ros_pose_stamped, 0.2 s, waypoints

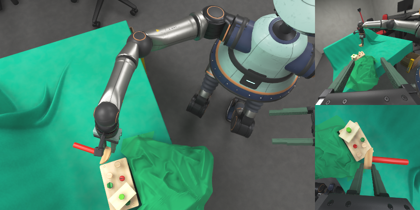R 617 -375 239, 31 0 -95, 13 -99 4, 22. L 365 68 419, 36 -87 -34, -93 -29 -24, 80. Camera 646 -168 1137, -26 -13 -96, -43 90 0
right_pose: {position: {x: 0.6173, y: -0.3747, z: 0.2394}, orientation: {x: 0.985, y: 0.070, z: 0.157, w: 0.011}}
right_gripper: {position: 0.0219}
left_pose: {position: {x: 0.3652, y: 0.0682, z: 0.4186}, orientation: {x: 0.616, y: -0.538, z: 0.515, w: 0.255}}
left_gripper: {position: 0.0800}

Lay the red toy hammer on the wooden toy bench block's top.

right_pose: {position: {x: 0.6359, y: -0.3308, z: 0.2314}, orientation: {x: 0.982, y: 0.093, z: 0.166, w: -0.006}}
right_gripper: {position: 0.0000}
left_pose: {position: {x: 0.3652, y: 0.0683, z: 0.4187}, orientation: {x: 0.616, y: -0.538, z: 0.515, w: 0.255}}
